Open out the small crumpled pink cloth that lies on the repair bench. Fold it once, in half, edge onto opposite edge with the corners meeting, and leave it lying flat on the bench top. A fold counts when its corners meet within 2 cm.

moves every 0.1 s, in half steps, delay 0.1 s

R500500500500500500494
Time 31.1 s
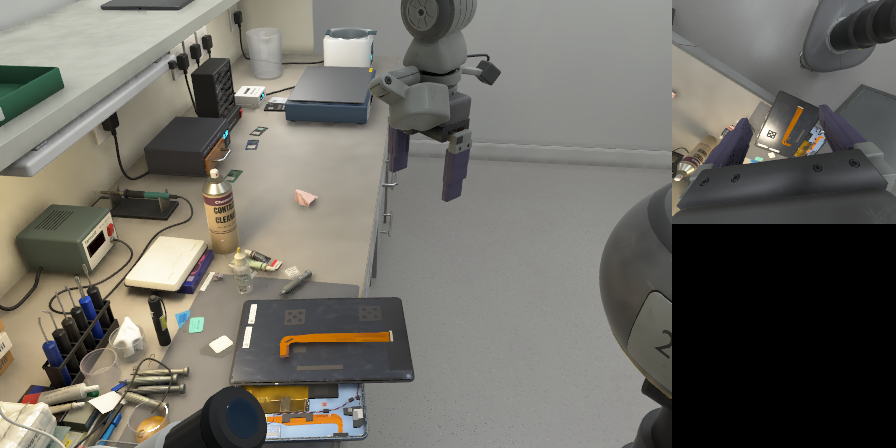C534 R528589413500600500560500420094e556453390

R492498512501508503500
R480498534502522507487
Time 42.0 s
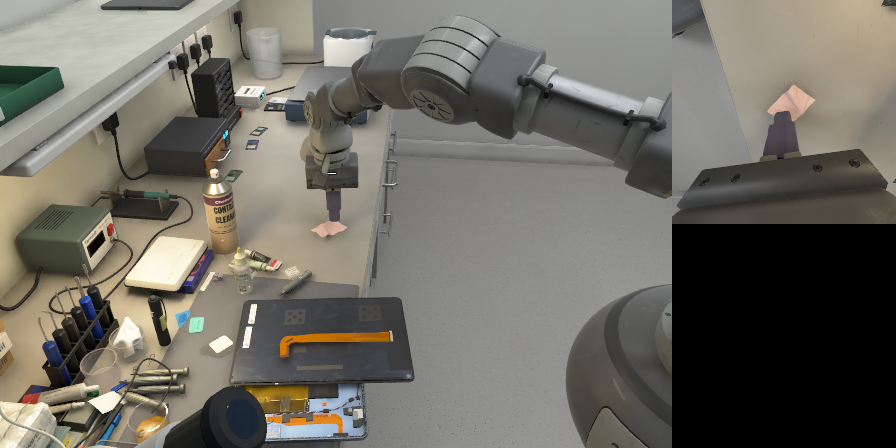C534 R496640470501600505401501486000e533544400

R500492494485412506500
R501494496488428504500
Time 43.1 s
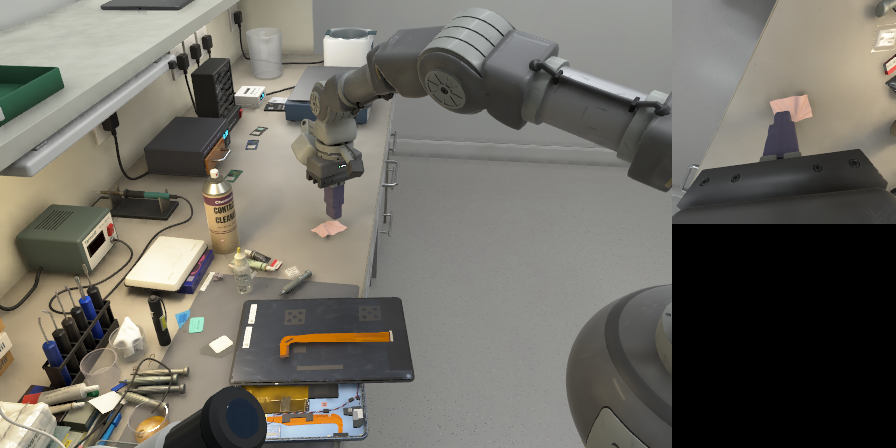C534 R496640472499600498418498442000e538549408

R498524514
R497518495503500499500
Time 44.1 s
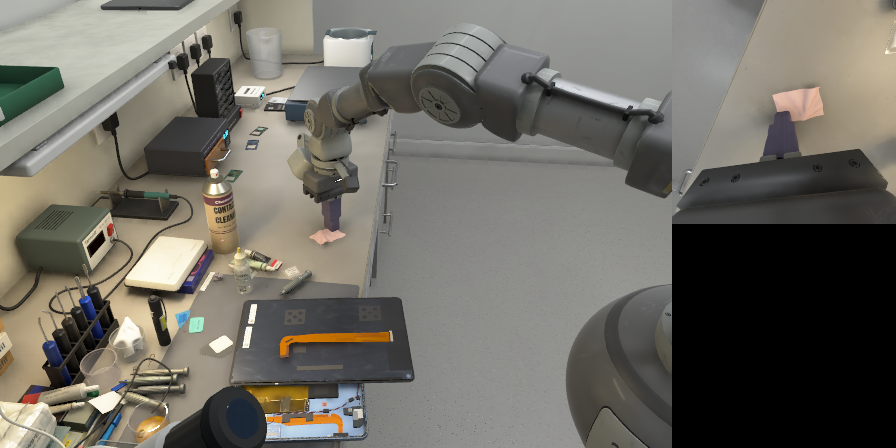C534 R495645468500600500418500443000e535546404

R501458466494500504500
R501462466494500504500
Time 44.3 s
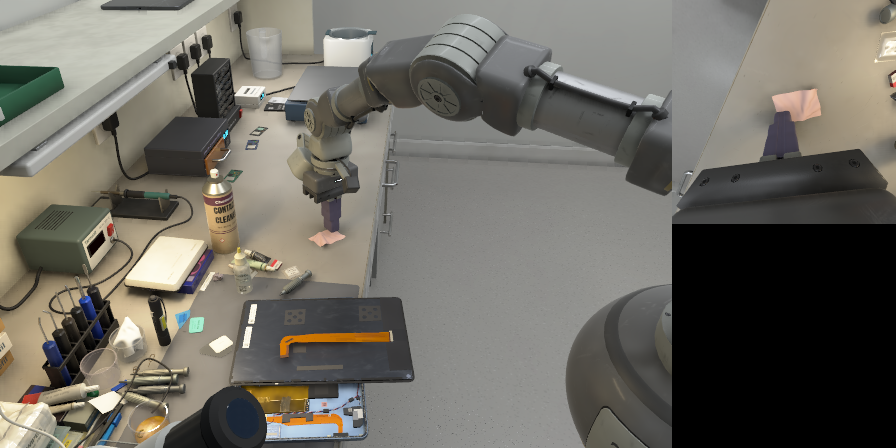C534 R495642465499600499418499443000e535542402

R502476473
hold
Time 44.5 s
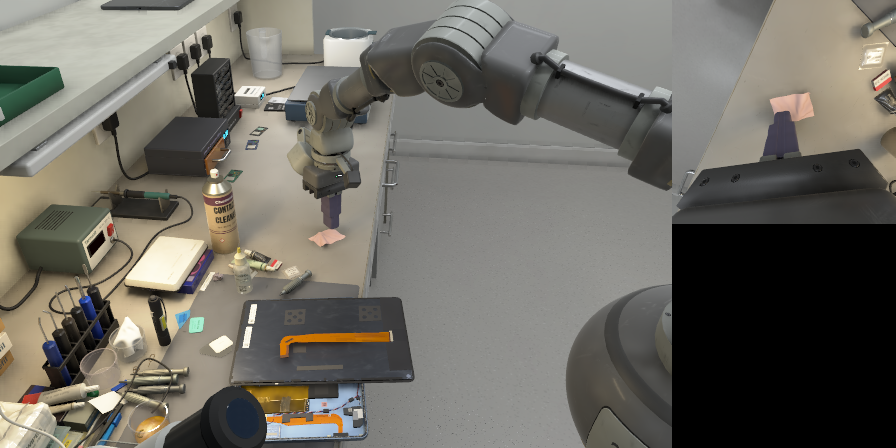C534 R495639462497600498418497443000e535538401

hold
hold
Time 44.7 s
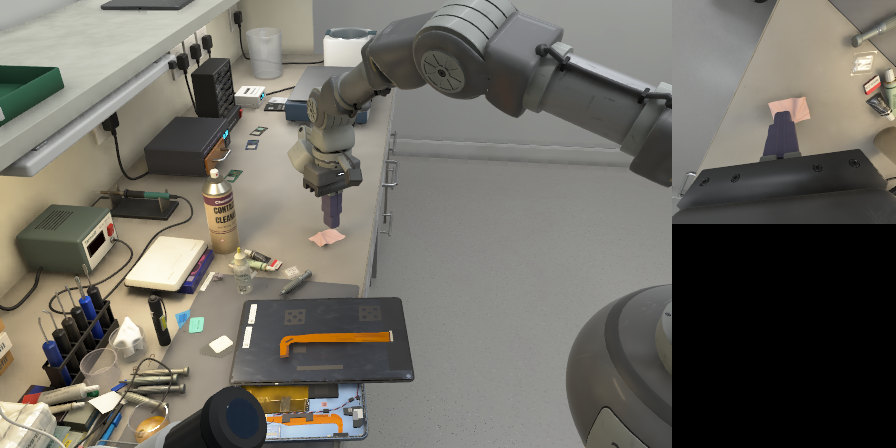C534 R495638461497600497418496443000e535537401

R500498500
hold
R493502496500500500516
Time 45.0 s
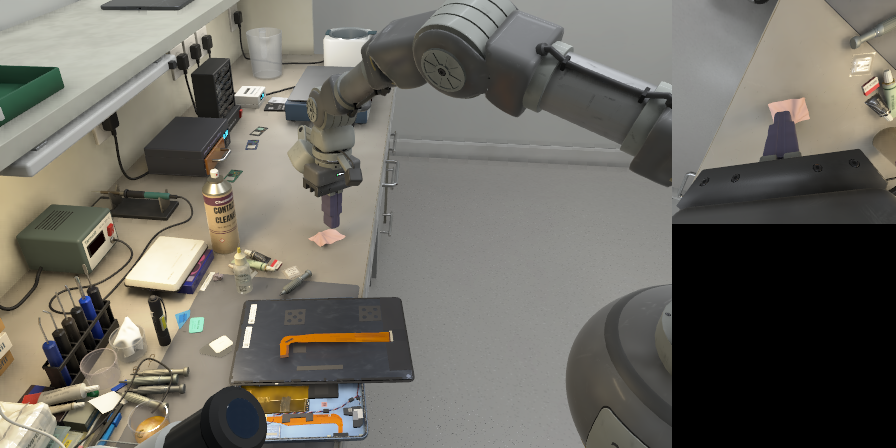C534 R495638461497600497418496443000e535537401

R481510487503498497500
R469518479506496496500
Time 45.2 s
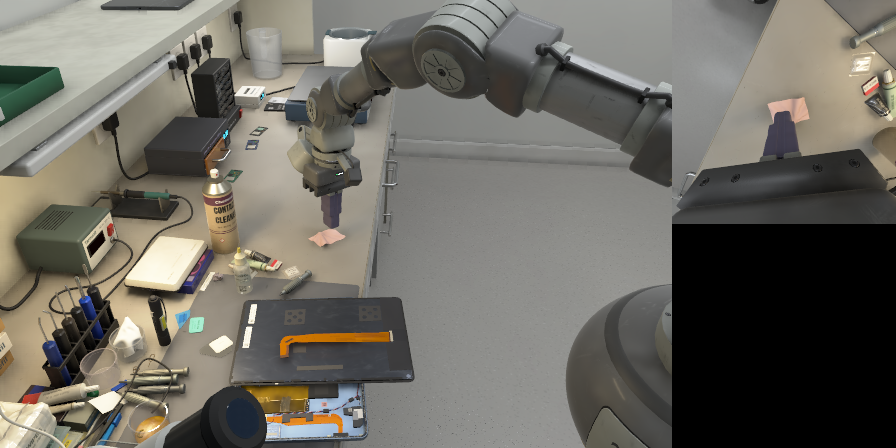C534 R494639461498600497418496442000e534538400

R460522474506494494500
R464524475506494494500
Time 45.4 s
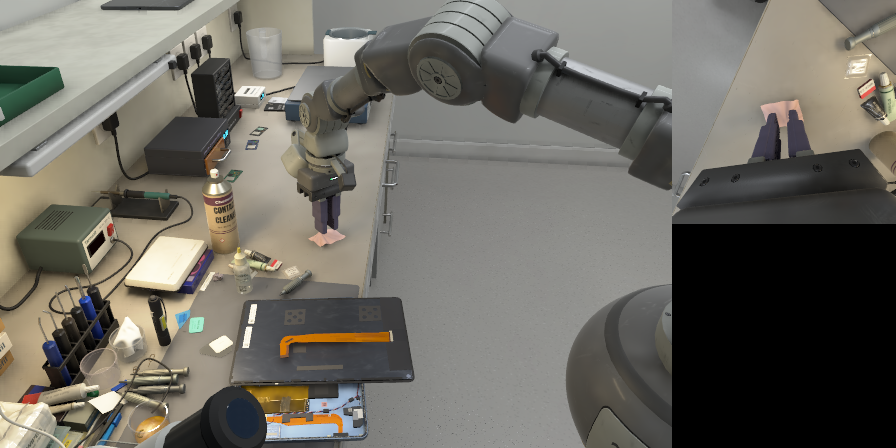C534 R491640459499600499419499441016e532540398

R473522480
R485522489503498497500
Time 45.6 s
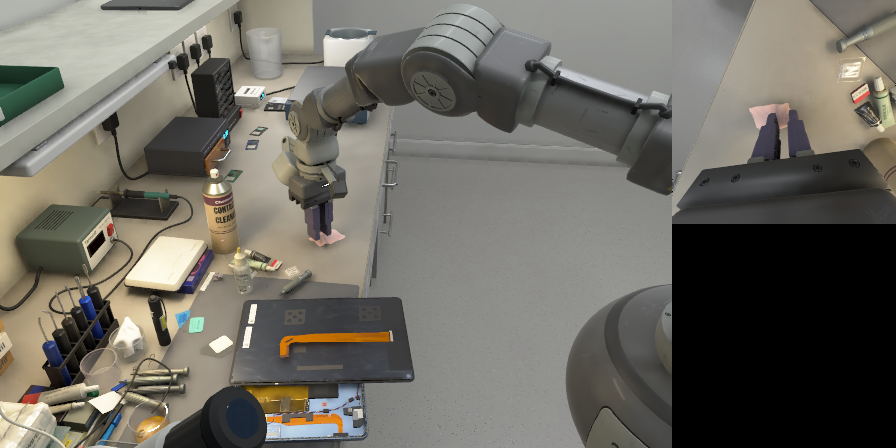C534 R488642457501600500420501440016e531543397

R493522496
R496518499
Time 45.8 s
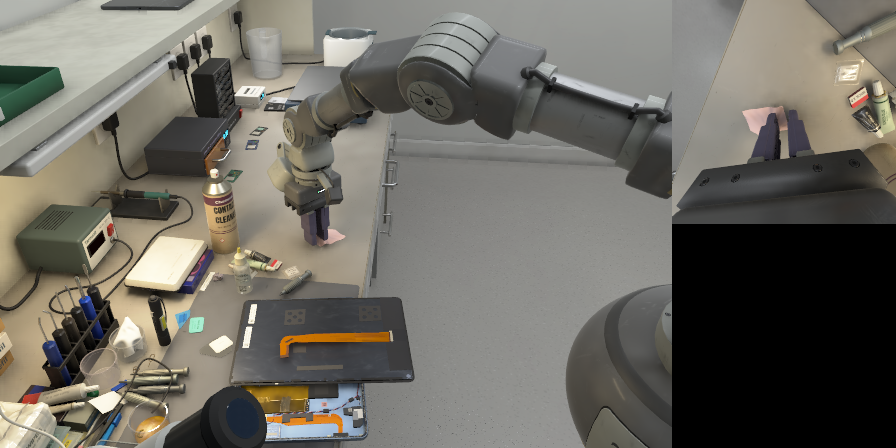C534 R487644456502600501420502440016e530544396

hold
hold
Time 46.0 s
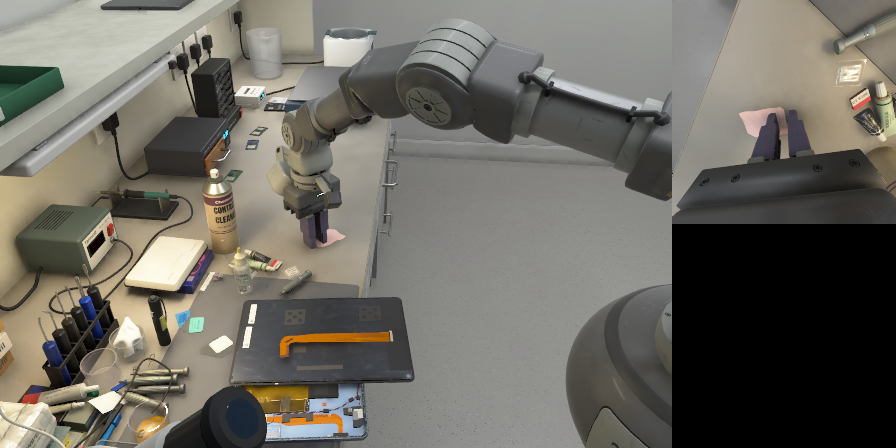C534 R487645456502600501420502440016e530545396

R500502500500500500484
hold
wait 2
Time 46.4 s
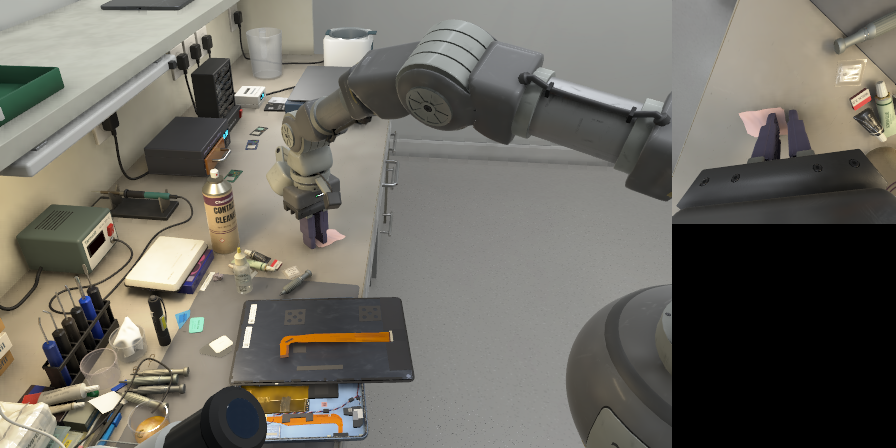C534 R487645456502600501420502440016e530545396

hold
hold
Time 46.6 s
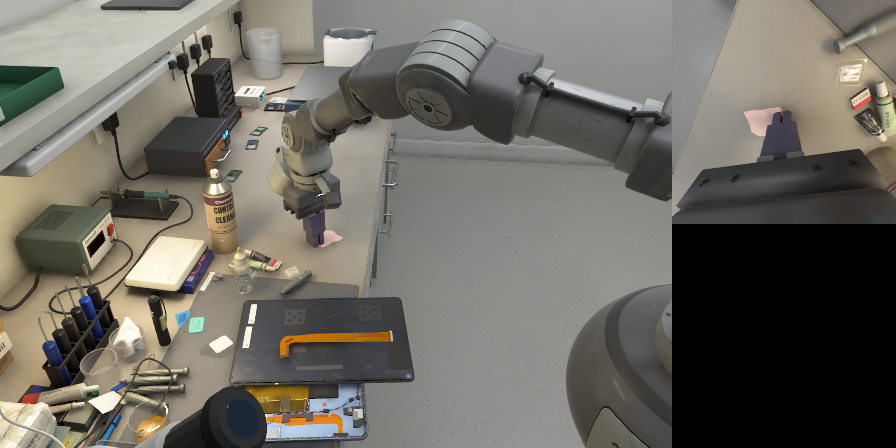C534 R487645456502600501420502440002e530545396

R502502501499500502500
R502490501492500512500
R502478501482500523500
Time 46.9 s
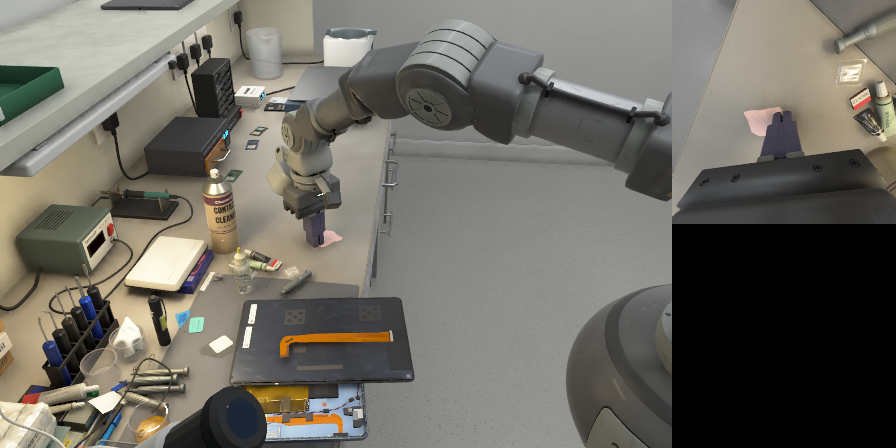C534 R487645456501600501420502440002e530545397

R504466501475500532500e541458543
R504460501474500535500e549456550
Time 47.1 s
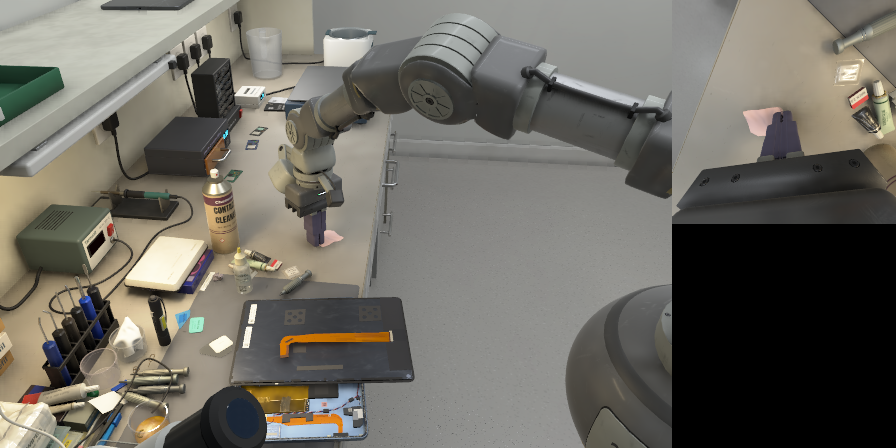C534 R487644456495600496420494440002e534541400

R502462501473500537500e550466552
R500464500473500537500e555474556
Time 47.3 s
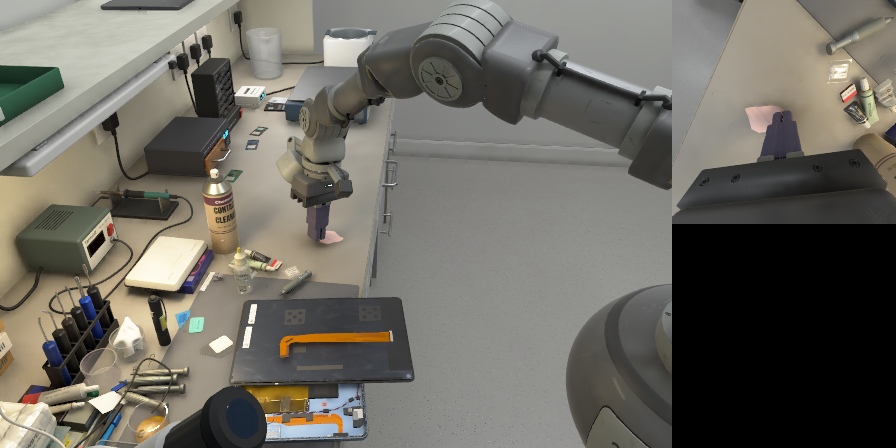C534 R487641456485598489422481441002e537538404

R500468500471500537500
R498472499471500537500
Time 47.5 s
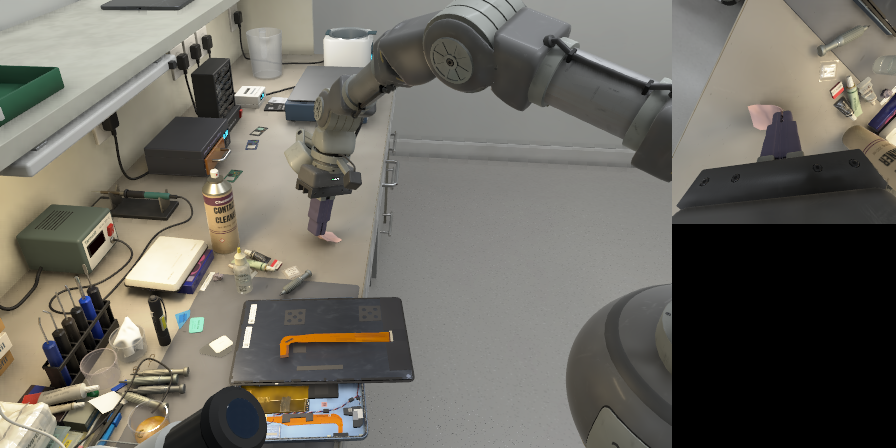C534 R487638456475595482424469443002e542536408

R498476499471500537500
R498476499471500537500
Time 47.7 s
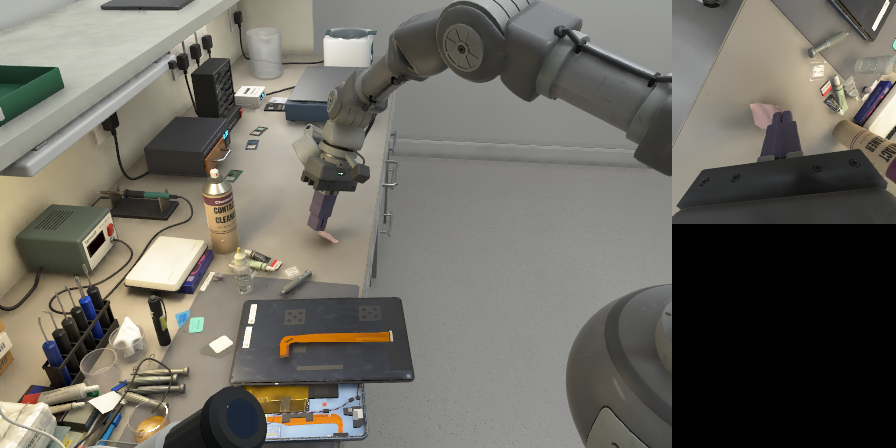C534 R487636456466590474428457445002e546536413

R500476500473500537500
R500478500474500534500
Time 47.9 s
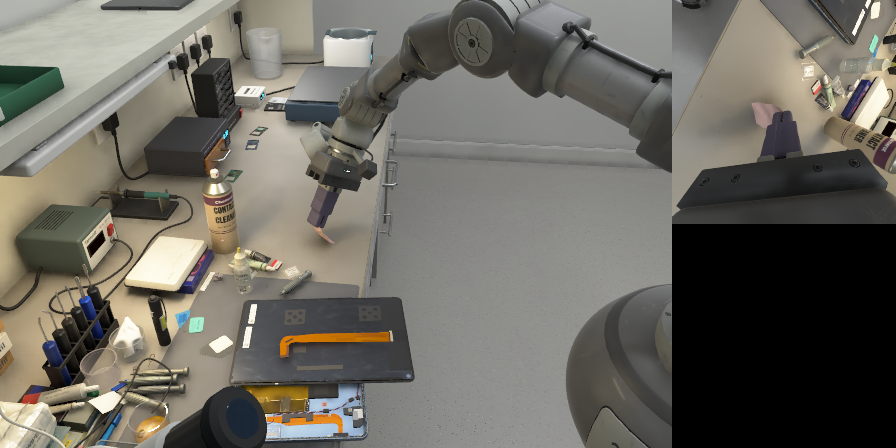C534 R487634456457584467433446449002e551537417

R500482500481500525500
hold
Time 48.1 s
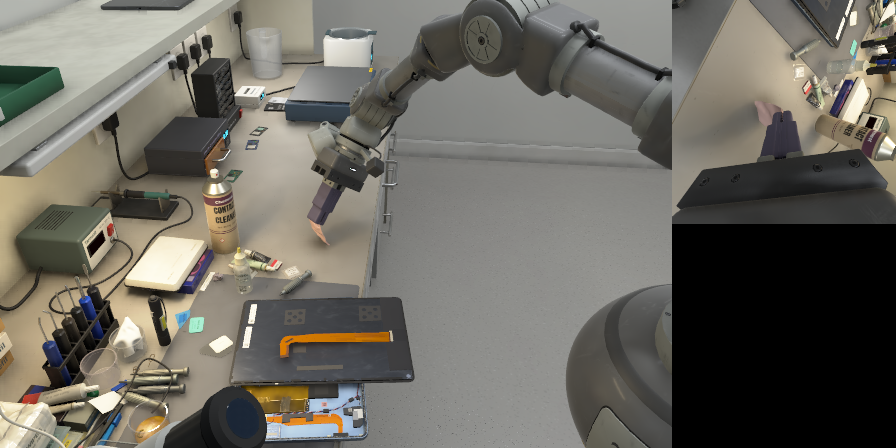C534 R487632456450577462438437453002e554539420

hold
hold
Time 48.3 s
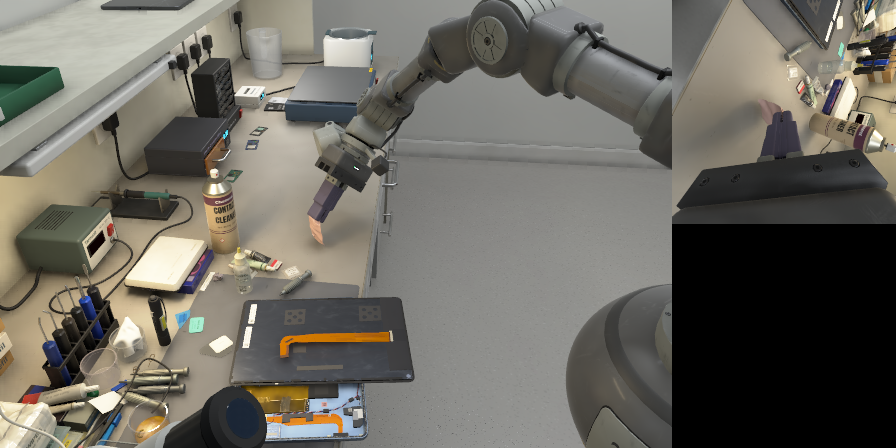C534 R487631456447574459441433455002e555540421

hold
R511510506497500503500
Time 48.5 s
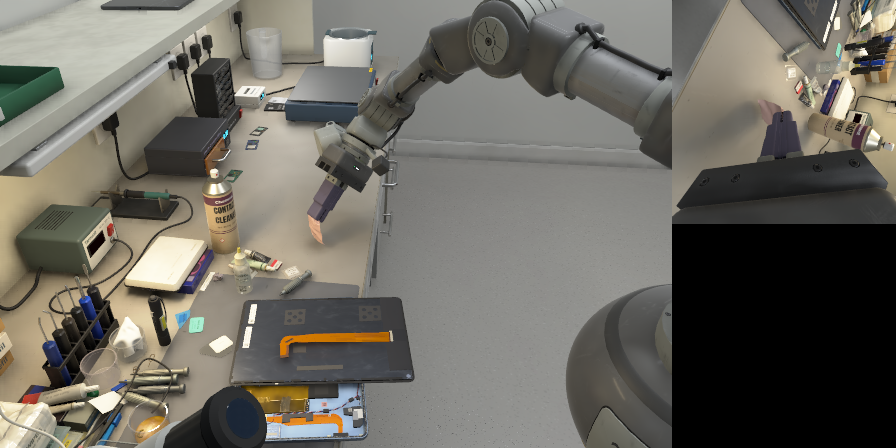C534 R487631456446574459441433455002e555540421

R521518513496500507500
R534522524495500509500
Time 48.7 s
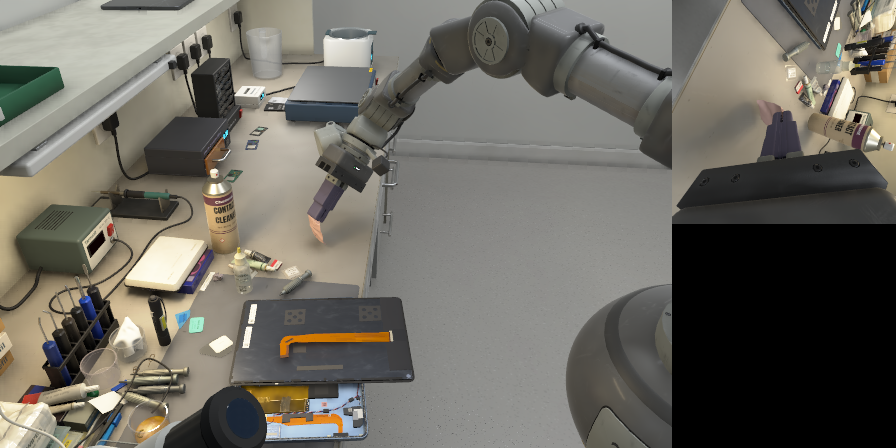C534 R488632457446573459442432456002e556541422

R541518530
R544520532
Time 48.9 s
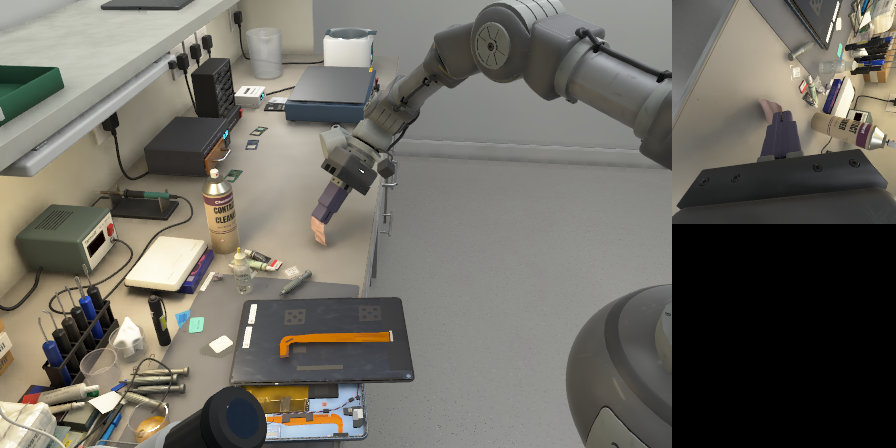C534 R490634459444571458443430457002e559544424

R544524532
R542532531
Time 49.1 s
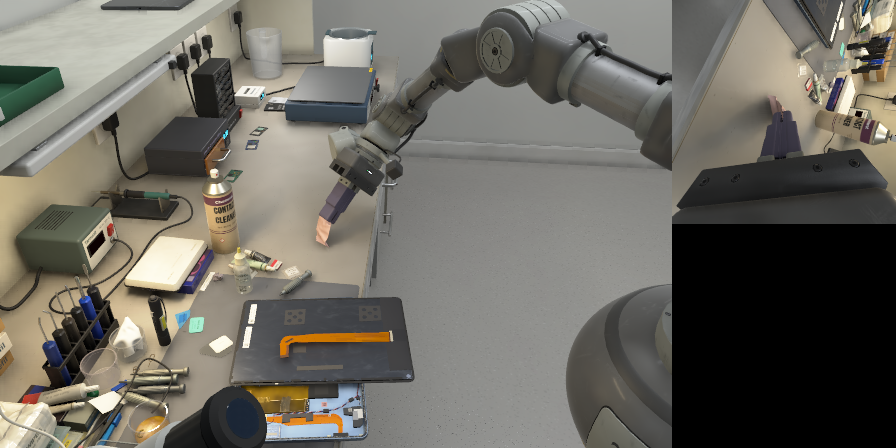C534 R494635461443571457444429457002e561546426

R537536527
R532538523
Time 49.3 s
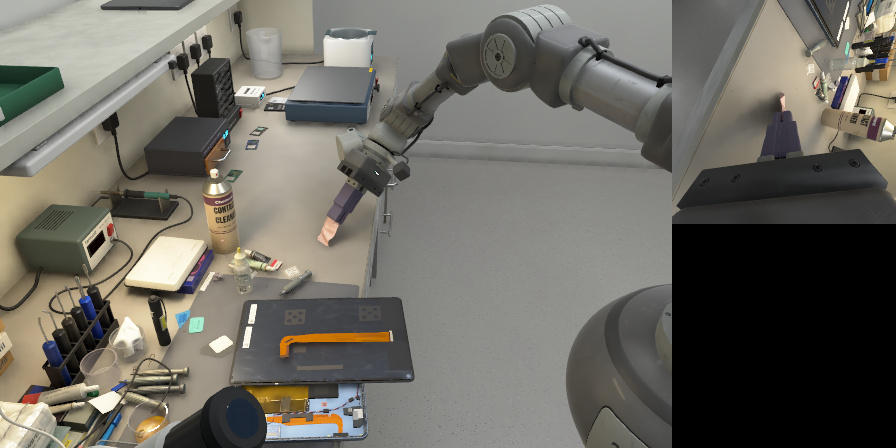C534 R497638464443571457444429457002e562549427

R525536519500500500510
R515522511
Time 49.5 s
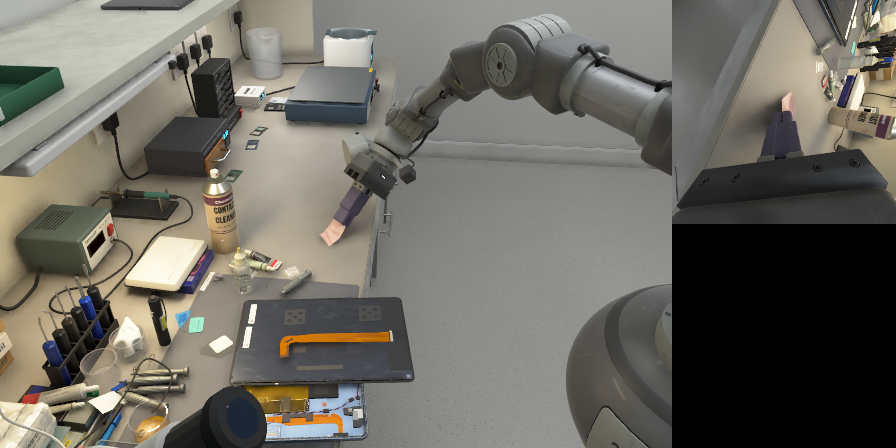C534 R500641466443571457444429457002e563552428

R505506504
R498496499
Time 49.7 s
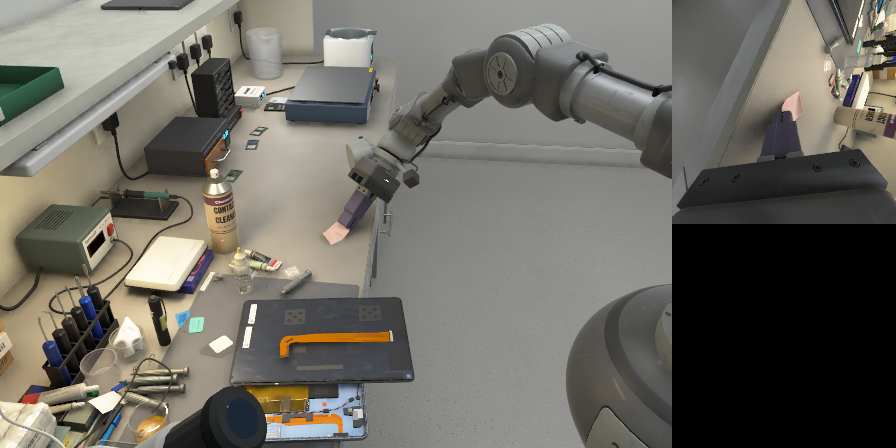C534 R501643467444571457444429457003e564553429

R500498500501500496500
R510490508508500488500
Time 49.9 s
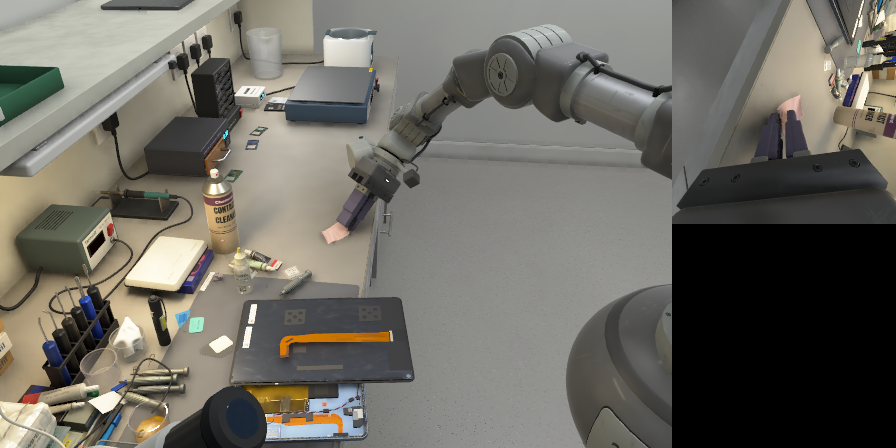C534 R501643466443570457444429457011e564553429

R518480515515500480500
R517476512522500471500
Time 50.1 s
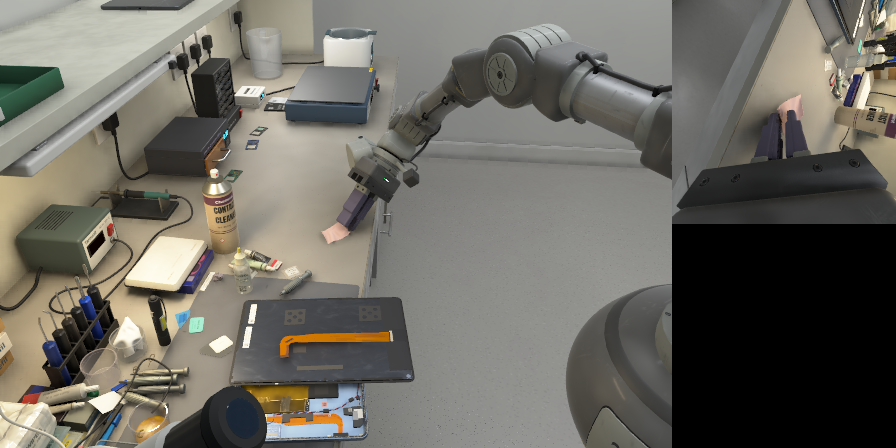C534 R502642467446573458442432456012e563550428

R507480504526500466497
R495486496530500461500
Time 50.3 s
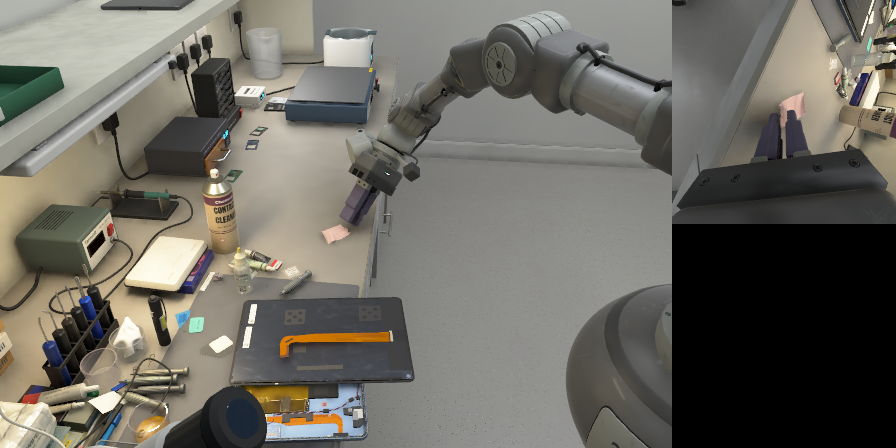C534 R503640468452579463437439452012e560545425

R487488489530500461496
R484486486530500459500
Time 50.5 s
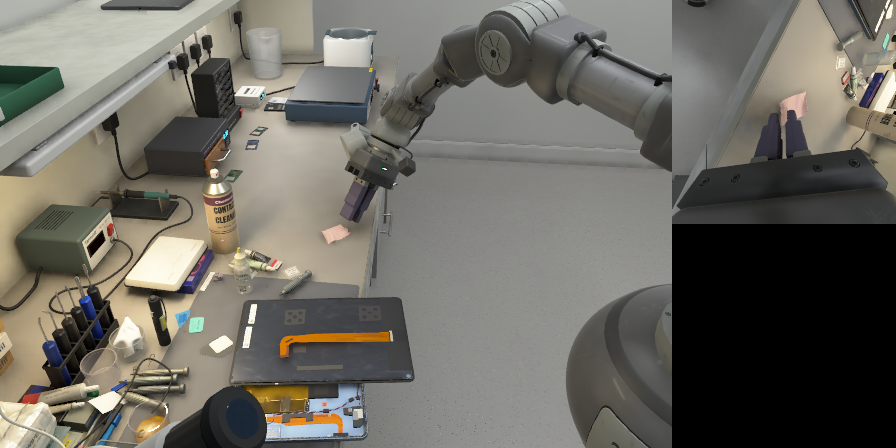C534 R503639468461587470431450447009e555540421

R482486485530500459500
R482486485530500459500
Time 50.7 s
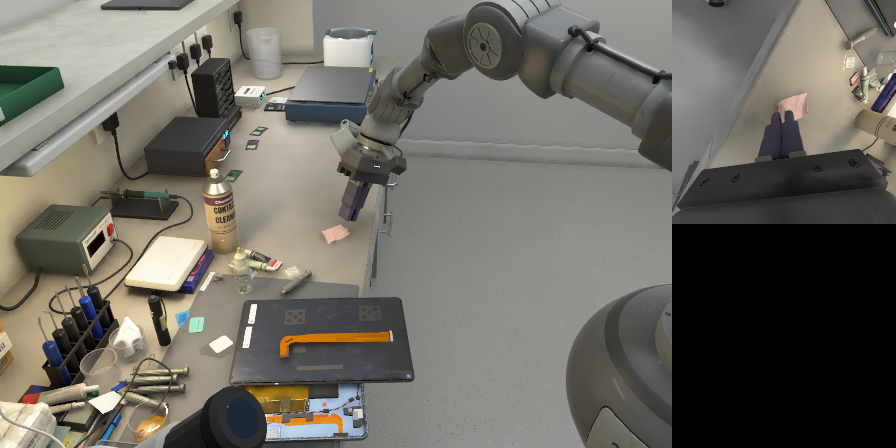C534 R502638467471593477426463444005e549537415

R482486485532500462495
R482486485530500461500
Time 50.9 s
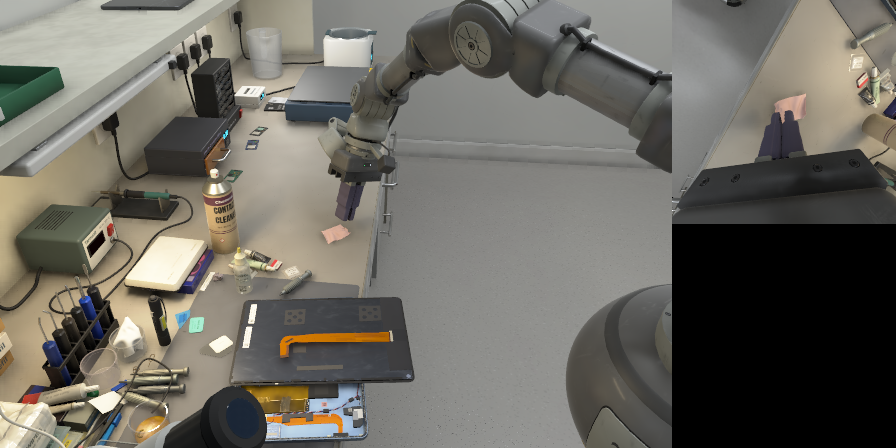C534 R500637466481597485423476442000e543535409

R483486488528500465500
R488488492521500475500
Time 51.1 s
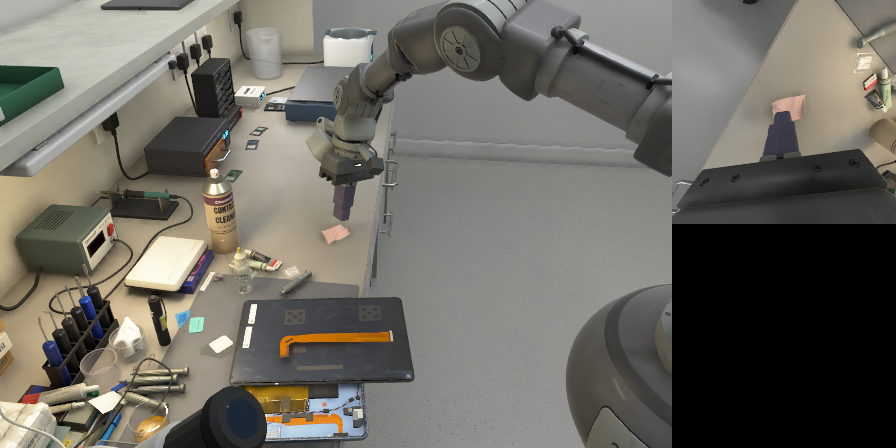C534 R499636465491599493421489440000e538535404

hold
hold
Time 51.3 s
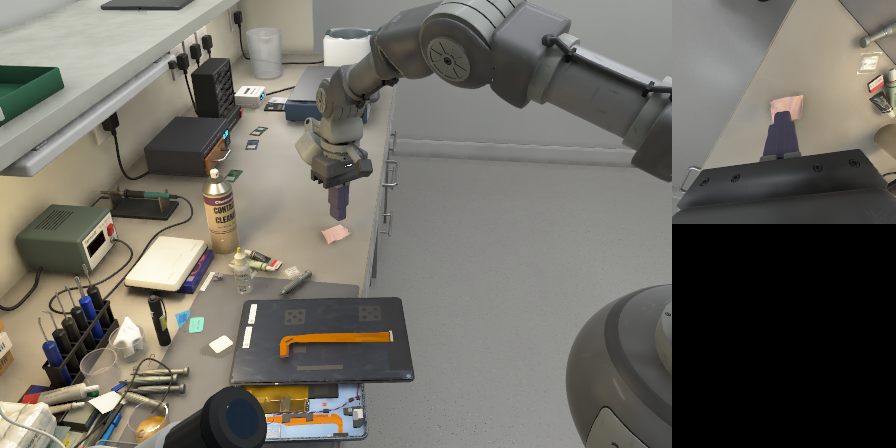C534 R497635464498600499420498440000e536535400

R500500500501500498500
hold
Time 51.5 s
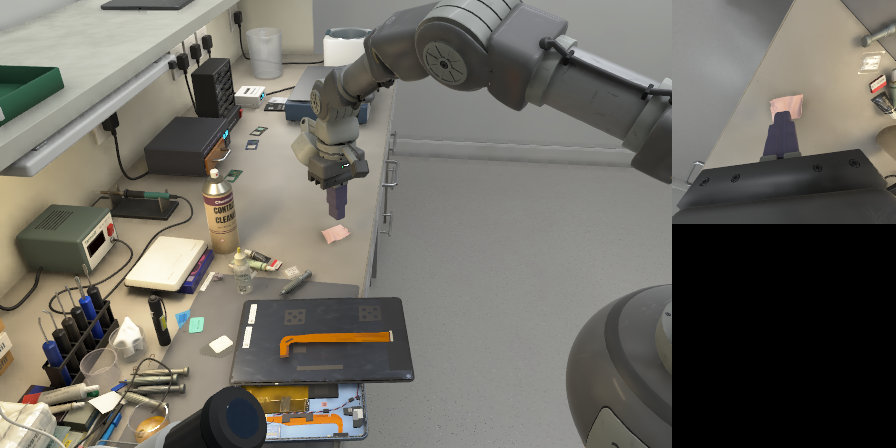C534 R497635464499600500420500440000e535535400

hold
hold
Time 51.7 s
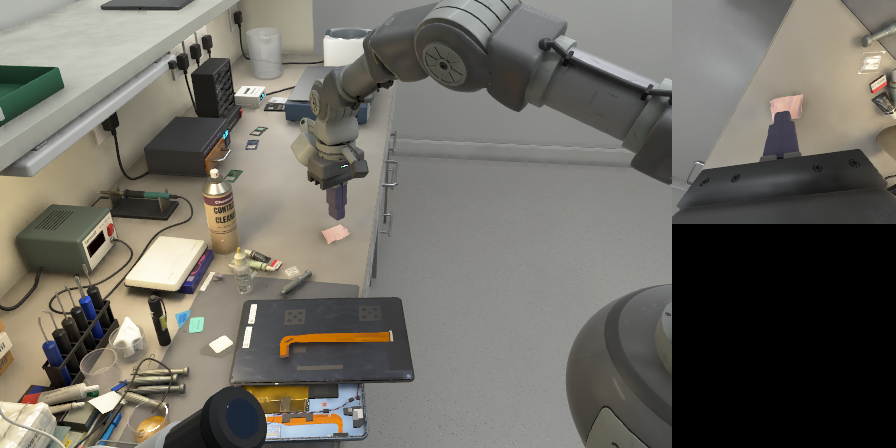C534 R497635464500600500420500440000e535535400

R493518496501504496500
R487538494504510493500
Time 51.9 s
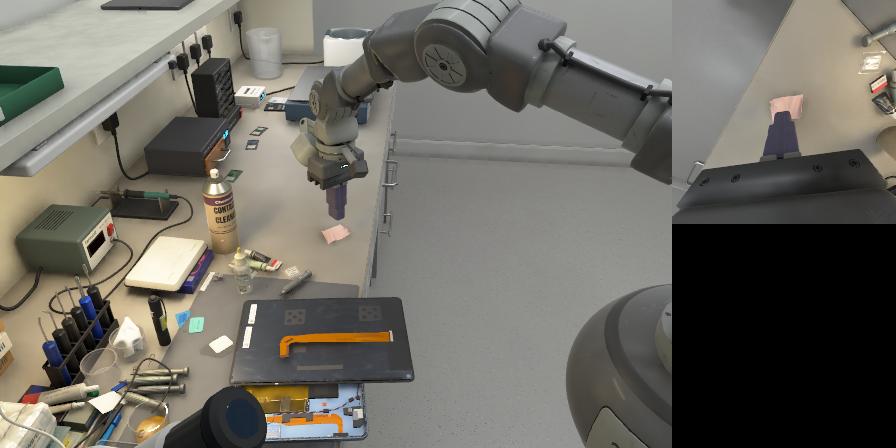C534 R497635464500600500420500440000e535536400

R486548491504512493500
R489544494504510495500
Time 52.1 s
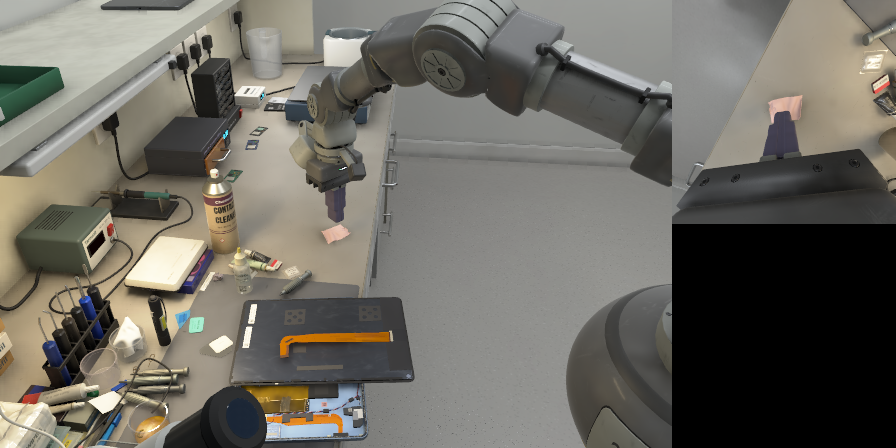C534 R496639463502600501418502442000e533540399

R495536496
R498530499501502498513
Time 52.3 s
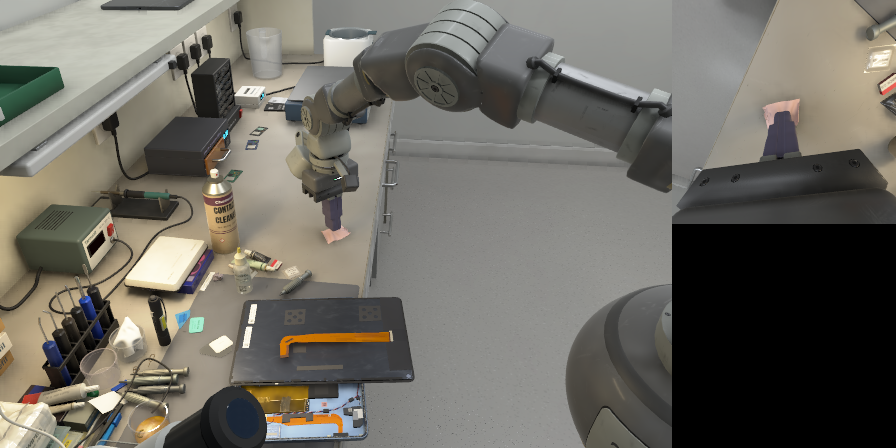C534 R495642463503600502417504445000e532543399

R503520503
R511510506500500500525
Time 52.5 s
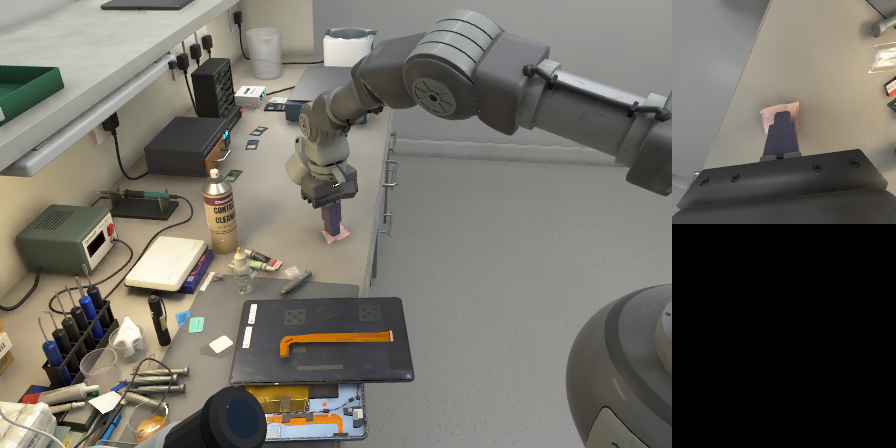C534 R495645463504600502417504445000e532545400

R516504509
R518504510500500500538
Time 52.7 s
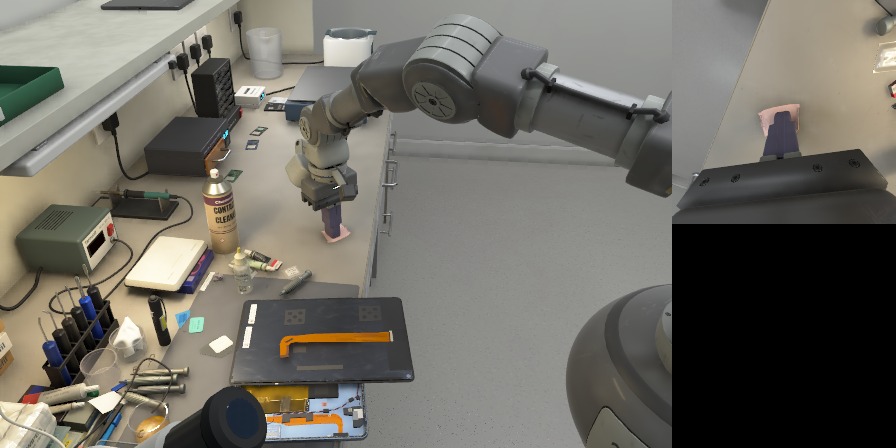C534 R496645463504600502417504445001e533544400

R518504510
R516506509
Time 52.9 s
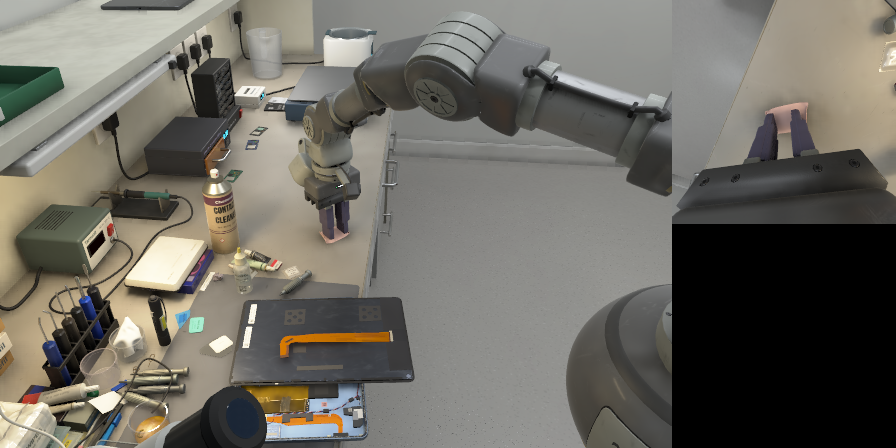C534 R497645464504600502417504445038e533544401

hold
R509504505
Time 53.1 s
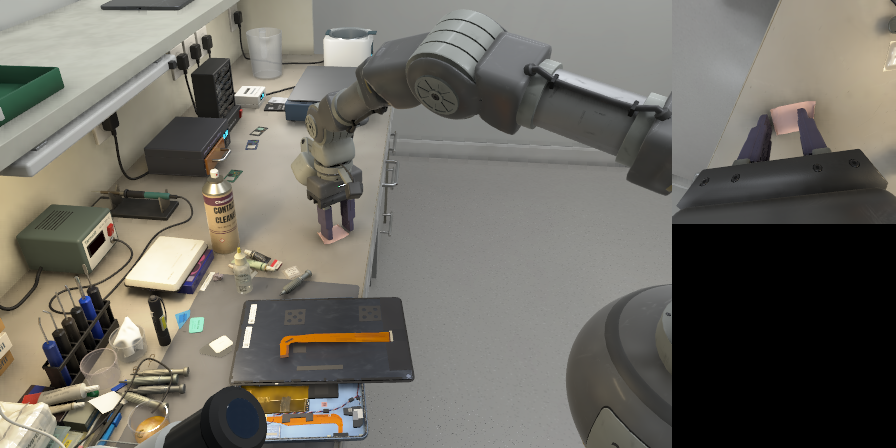C534 R498645465503600502417504445038e534544401

R506498502
R504488501
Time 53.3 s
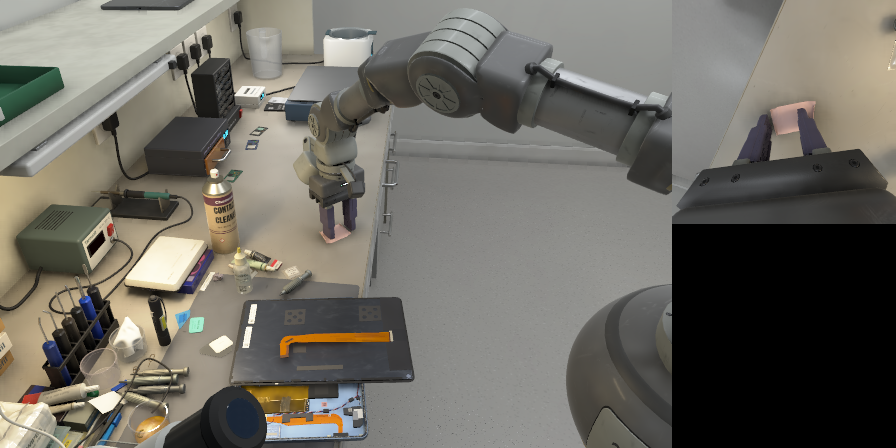C534 R499645465503600502417504445038e534543401

R502474501
R498462499500504500492
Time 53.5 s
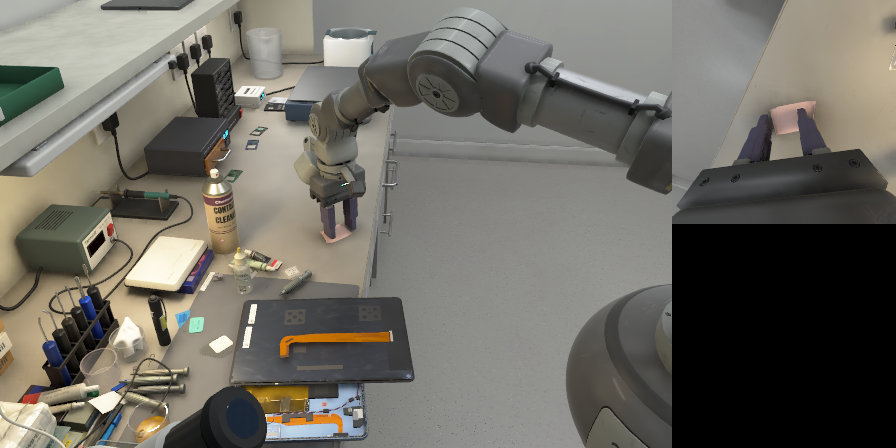C534 R499644465504600502417504445038e534542401

R494466498499516502500
R493480496499530504484
